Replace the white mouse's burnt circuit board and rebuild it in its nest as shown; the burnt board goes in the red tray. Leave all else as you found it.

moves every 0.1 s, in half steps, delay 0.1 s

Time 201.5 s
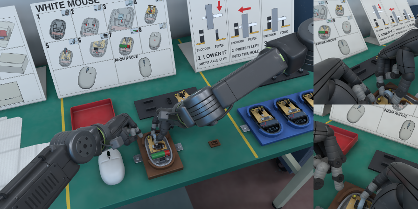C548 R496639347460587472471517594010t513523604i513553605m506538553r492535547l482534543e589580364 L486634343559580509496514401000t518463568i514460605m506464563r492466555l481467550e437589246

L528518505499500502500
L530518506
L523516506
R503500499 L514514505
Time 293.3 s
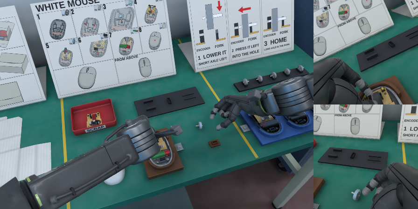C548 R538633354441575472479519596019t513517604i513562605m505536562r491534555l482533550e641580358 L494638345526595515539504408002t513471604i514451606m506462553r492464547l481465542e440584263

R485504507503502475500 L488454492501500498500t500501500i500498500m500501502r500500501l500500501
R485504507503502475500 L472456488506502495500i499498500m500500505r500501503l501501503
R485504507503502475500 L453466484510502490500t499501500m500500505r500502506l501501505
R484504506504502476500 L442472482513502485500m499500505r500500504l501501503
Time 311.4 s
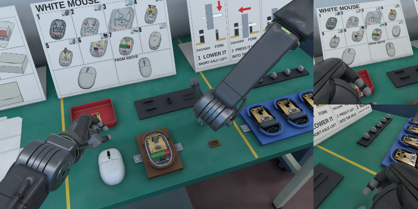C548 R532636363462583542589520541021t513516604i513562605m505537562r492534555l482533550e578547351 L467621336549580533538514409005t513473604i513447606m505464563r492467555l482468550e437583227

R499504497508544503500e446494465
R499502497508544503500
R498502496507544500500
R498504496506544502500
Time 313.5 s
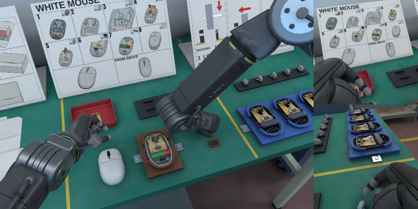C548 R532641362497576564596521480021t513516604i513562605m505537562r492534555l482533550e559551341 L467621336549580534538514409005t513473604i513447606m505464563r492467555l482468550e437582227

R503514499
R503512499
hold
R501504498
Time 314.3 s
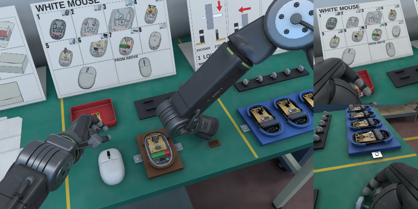C548 R531644362497576564596521480021t513516604i513562605m505537562r492534555l482533550e559554342 L467621336549580534538514409005t513473604i513447606m505464563r492467555l482468550e437582227

hold
Rt500501500i500499500
R501500498t500505500i500496500
hold
R502500497t500504500i500496500
Rt500504500i500496500
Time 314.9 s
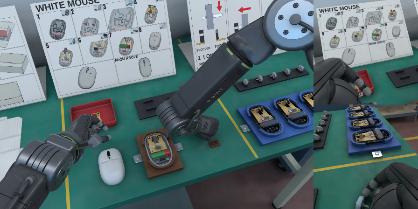C548 R531644362496576564596521480015t513520604i513559605m505537562r492534555l482533550e559554342 L467621336549580534538514409005t513473604i513447606m505464563r492467555l482468550e437582227

Ri500496500
Rt499504500i500496500
Rt499499500i500498500
Rt500503499i501496499
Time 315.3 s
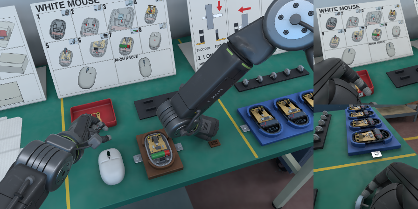C548 R532644362496576564596521480011t513523605i513556605m505537562r492534555l482533550e559554342 L467621336549580534538514409005t513473604i513447606m505464563r492467555l482468550e437582227

Rt501507498i501493498m500500497r500500497l501500498
Rt501508498i501494498
Rt501508498
Rm500500497r500500498l500500498
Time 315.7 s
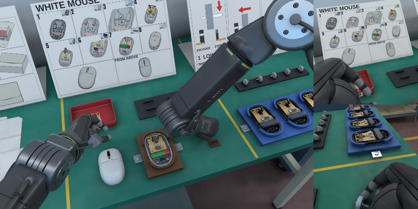C548 R532644362496576564596521480010t513524604i513555605m505537559r492534552l483533548e559554342 L467621336549580534538514409005t513473604i513447606m505464563r492467555l482468550e437582227

Ri501494499r500500498
Rm500500497r500500498l500500498
hold
Rt501506499i500493498m500500498r500501498l500501498
hold
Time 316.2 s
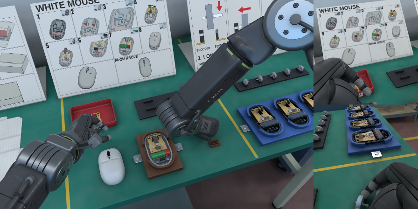C548 R532644362496576564596521480010t513524604i513555605m506537556r492534550l482533546e559554342 L467621336549580534538514409005t513473604i513447606m505464563r492467555l482468550e437582227

hold
hold
R503496499
hold
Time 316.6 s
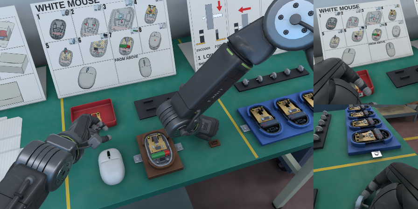C548 R532644362496576564596521480010t513523604i513555605m506537555r492535549l482534544e559554342 L467621336549580534538514409005t513473604i513447606m505464563r492467555l482468550e437582227

R503494499
R503492499
R501490498
R503490499
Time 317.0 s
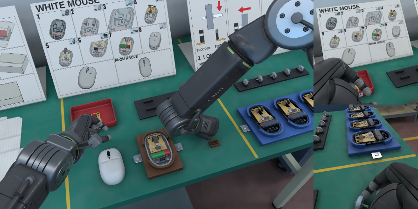C548 R532643362496576564596521480010t513523604i513555605m506537555r492535549l482534544e559553342 L467621336549580534538514409005t513473604i513447606m505464563r492467555l482468550e437582227

R503490499
hold
hold
hold
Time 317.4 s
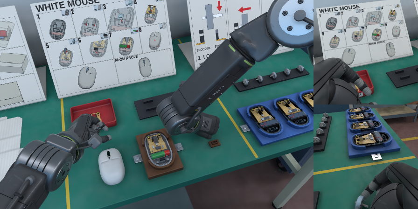C548 R532642362496576564596521480010t513523604i513555605m506537555r492535549l482534544e559552342 L467621336549580534538514409005t513473604i513447606m505464563r492467555l482468550e437582227

R503496499500492500500
R504496498500482500500e510498507
R504496498500474500500
R506496499500472500500e519500515
R504496501500472500500
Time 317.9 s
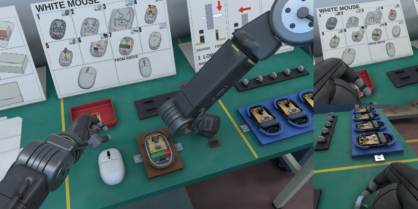C548 R532642362491577564597521488010t513523604i513555605m506537555r492535549l482534544e561552343 L467621336549580534538514409005t513473604i513447606m505464563r492467555l482468550e437583227

R503498499500472500500e521502519
R503498499500472500500
R503498499500472500500e522504518
R503496499500472500500
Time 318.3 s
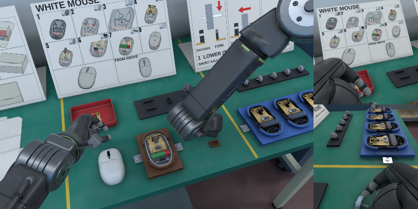C548 R531641362481577561598521504010t513523604i513555605m506537555r492535549l482534544e564551345 L467621336549580534538514409005t513473604i513447606m505464563r492467555l482468550e437582227

R502496497500470500500
R502498497500468500500
R503500495500466500500
R502500497500466500500
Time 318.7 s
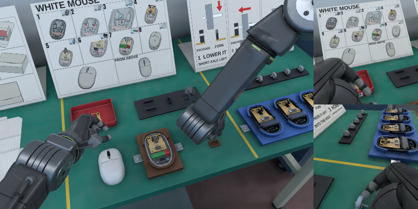C548 R531641362470577557595521522010t513523604i513555605m506537555r492535549l482534544e567550347 L467621336549580533538514409005t513473604i513447606m505464563r492467555l482468550e437583227

R502498497499468502500
R501496498499468502500
R502498497500468500500
R502498497500466500500
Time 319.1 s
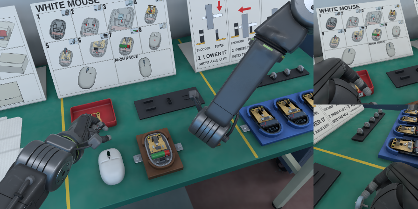C548 R531641361460577550589521540010t513524604i513555605m506537555r492535549l482534544e570548347 L467621336549580534538514409005t513473604i513447606m505464563r492467555l482468550e437583227

R502498497500466500500e527500517
R501496498500468500500
R501496498500468500500
R501498498500468500500
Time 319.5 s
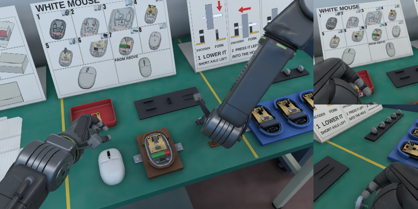C548 R530641360451577541580521557010t513524604i513555605m506537555r492535549l482534544e573547349 L467621336549580534538514409005t513473604i513447606m505464563r492467555l482468550e437582227

R501498498499466502500e534502518
R501498498500466500500e544514528
R501498498500466500500e552522534
R499498497500468500500e552524531
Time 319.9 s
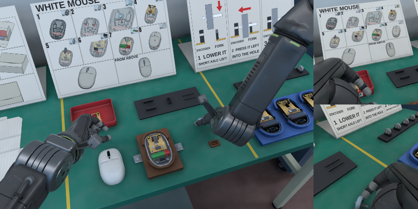C548 R530641360444577530567521571010t513524604i513555605m506537555r492535549l482534544e579547352 L467621336549580534538515409005t513473604i513447606m505464563r492467555l482468550e437582227

R496496495502468501500
R496496495502468501500t499507499m500501499r500501499l500501499
R493496495502466501500
R493494495500466500500
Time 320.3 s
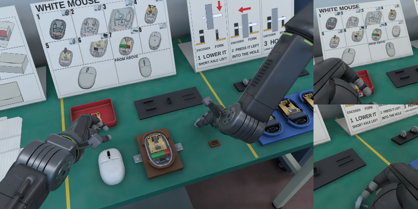C548 R529640359439577519552520583010t513524604i513555605m506537555r492535549l482534544e586549355 L467621336549580533538514409005t513473604i513447606m505464563r492467555l482468550e437583227

R493494495500466500500e538504512
R496494495500466500500e548516519
R495494497500466500500e556526524
R495494497500466500500e557528523
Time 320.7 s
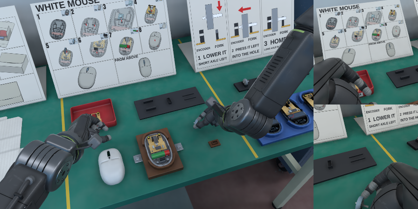C548 R527639358437577507535520592010t512524605i513555605m506538554r492536548l482535544e592550357 L467621336549580534538514409005t513473604i513447606m505464563r492467555l482468550e437583227

R494494498501466503500t501506498i501495499e557530520
R493494495501466503500m500500501r500500501l500500501e556530517
R493494495502466501500e556532514
R493494495500466500500t501507498i501493498e554532510
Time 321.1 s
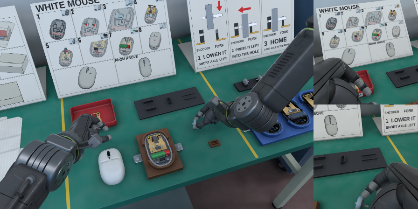C548 R526639357436577494515520597010t512524604i513555605m506538554r492536548l482535544e601554361 L467621336549580534538514409005t513473604i513447606m505464563r492467555l482468550e437582227

R493494495500468500500r500500499e549530510
R484492491502468501500l500500499e533526508
R472490488502470501500m500500499e517526507
R463488484502470501500e503524507
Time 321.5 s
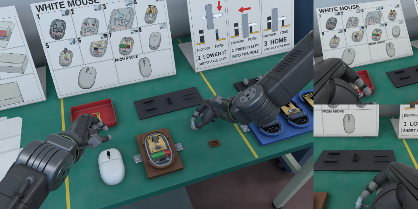C548 R524638356439577482497520598010t513524604i513555605m506538555r492536548l482535544e609559362 L467621336549580534538514409005t513473604i513447606m505464563r492467555l482468550e437582227

R459486482502470501500e498522506
R459482482501470503500e495520507
R461484483501472503500e494520505
R461488486501480503500e485524507
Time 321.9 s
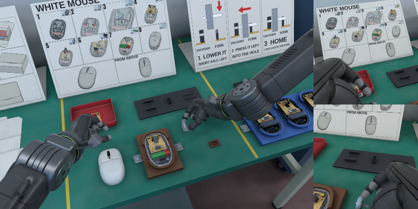C548 R517636353443577473479519596010t513524604i513555605m506538554r492536548l482535544e609563363 L467621336549580534538514409005t513473604i513447606m505464563r492467555l482468550e437582227

R461494486
R460496487
R461498486
R461498486
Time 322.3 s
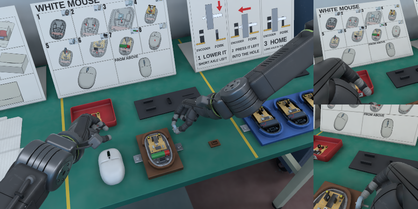C548 R510634350445577468470518594010t513524604i513555605m506538554r492536548l482535544e605565364 L467621336549580534538514409005t513473604i513447606m505464563r492467555l482468550e437582227

R466498486
R476498489t502507499
hold
hold
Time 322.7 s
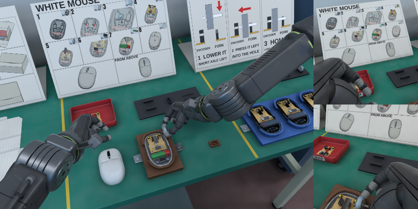C548 R504634348445577468471518594010t513524604i513555605m506538554r492536548l482535544e599566364 L467621336549580534538514409005t513473604i513447606m505464563r492467555l482468550e437582227

hold
R503500499
hold
Lt503499500i500498500m500500501
Lt522490498i499479500m499499512r500500506l501500501
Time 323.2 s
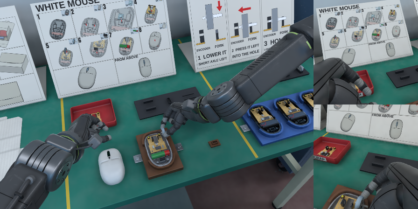C548 R503634348445577468471518594010t514524605i513555605m506538554r492536548l482535544e598566364 L467621336549580534538514409005t513473604i513447606m505464563r492467555l482468550e437582227

Lt538474487i502455493m498474539r498494527l500501511
Lt537461474i507446483m497430536r496460545l494482533
Lt517454465i507458479m499416510r491419524l484446531
Lt498463469i507478485m500438487r494421498l483433509
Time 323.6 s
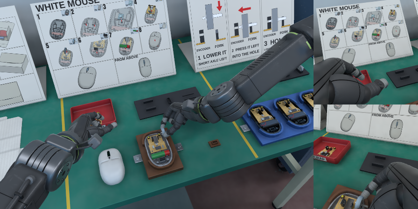C548 R503634348445577468471518594010t514524605i513555605m506538554r492536548l482535544e598566364 L467621336549580534538514409017t551451593i515405600m503437603r489459586l482467566e437582227

Lm501474485r500456485l487450489
Lt493493495i501501501m501494495
Lt498505504i495519514m500516510r501507505l499497497
Lt495517510i493547522m500557513r502540514l503518510
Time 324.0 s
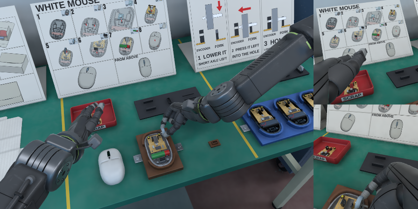C548 R503634348445577468471518594010t514524605i513555605m506538554r492536548l482535544e598566364 L467621336549580534538514409022t550415563i522384586m503376590r485384587l464400575e437582227

Lt486528510i494565516m501580486r505573496l511552508
Lt476536502i498557504m502564463r506569464l515561484
Rt500507498i501494499 Lt477531495i500532497m502529464r505539459l512545465
Lt483521494l508516469
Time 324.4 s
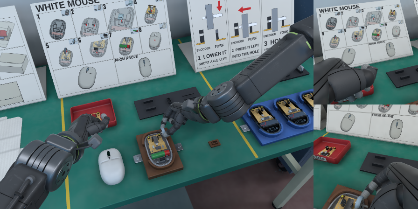C548 R503634348445577468471518594010t514524605i513555605m506538554r492536548l482535544e598566364 L467621336549580534538514409000t535441574i513447608m504457583r490457584l473451582e437582227

Lt492509496i500503499m500502494
Lt496502497i500499500m500500496r500500495l501500496
R501498498 L517504504500502500500t499500498m500500497l500500498
R497500498 L539516510500504500500t499500498i500499500
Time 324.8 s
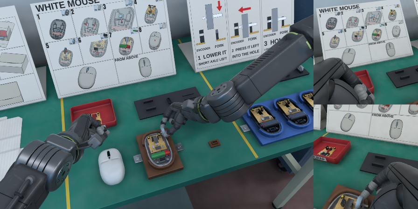C548 R503634348445577468471518594009t514525604i513555605m506538554r492536548l482535544e598566364 L467621336549580534538514409000t520463569i514460605m505464564r491466559l481467551e437582227

R494500498 L564528517500508500500
R491502499 L575534522500510500500
R491500499500498500500 L576534523499510502500t499500499i500499501
R492500497 L576534523499510502500
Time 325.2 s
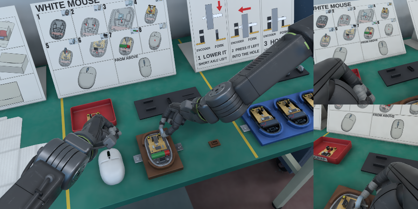C548 R502635348445577468471518594009t514525604i513555605m506538554r492536548l482535544e597567364 L475625339551580532535514407000t519463568i515461604m505463563r491466556l481467550e437583233

R493500495 L567530519500508500500
R493500495 L550526512
R493500495 L534522507
R493500495500498500500 L525520505
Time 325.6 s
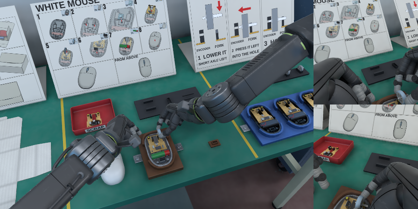C548 R500635348445577467470518594009t514525604i513555605m506538554r492536548l482535544e596567364 L486631342552581529530514406000t518463567i515460604m505463563r491466556l481467550e436587242

R493500495 L525522505
R492500497 L524522507
R494500498 L520518506
hold
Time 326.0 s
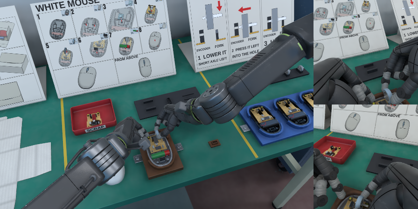C548 R499635347446577467469518593009t514525604i513555605m506538554r492536548l482535544e594567364 L490634344552580529530514406000t518463567i515460604m505463563r491466556l481467550e437590245

hold
R501498498
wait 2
R501500498 L504500498
R502500497501500503500 L504502498
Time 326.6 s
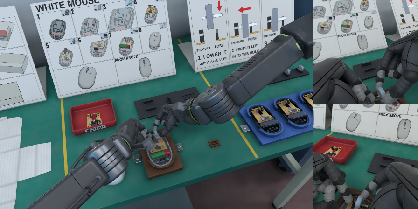C548 R498635347446577467469518593009t514525604i513555605m506538554r492536548l482535544e593567363 L492636344552580529530514406000t518463567i515460604m505463563r491466556l481467550e437591246

R502502497501502503500 L504504498
R502502497 L504504498
R502502497499504502500 L504502498
R501502498 L504502498
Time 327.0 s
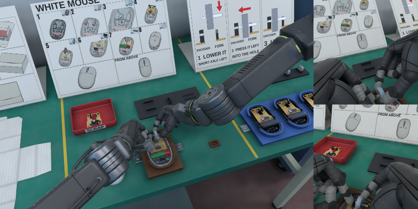C548 R498636347444576467469518594009t514525604i513555605m506538554r492536548l482535544e593568364 L492637344552580529530514406000t518463567i515460604m505463563r491466556l481467550e437592246

R501504498
R501506498 L503502499
R501506498
R503506499
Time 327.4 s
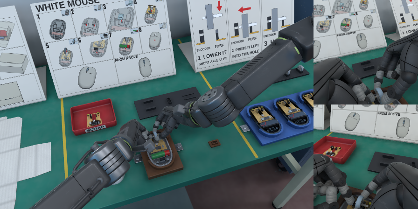C548 R498637346444576468470518594009t514525604i513555605m506538554r492536548l482535544e593569364 L492637344552580529530514406000t518463567i515460604m505463563r491466556l481467550e437592246

R503504499 L502500497
hold
hold
hold
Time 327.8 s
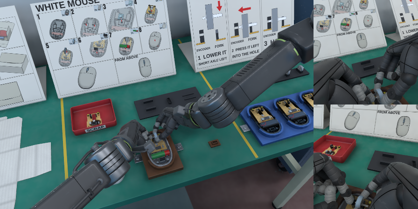C548 R498637346444576467470518594009t514525604i513555605m506538554r492536548l482535544e593570364 L492637344552580529530514406000t518463567i515460604m505463563r491466556l481467550e437592246

hold
L502500501
Rt499506498i501492498 L502500504
hold
L503502502
hold
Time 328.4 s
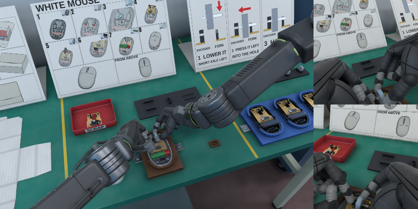C548 R498637346444576467470518594010t513524604i513555605m506538554r492536548l482535544e593570364 L492638344552580529530514406000t518463567i515460604m505463563r491466556l481467550e437593246

L503504499
L503498499
hold
Li499500500
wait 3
Rt502507498
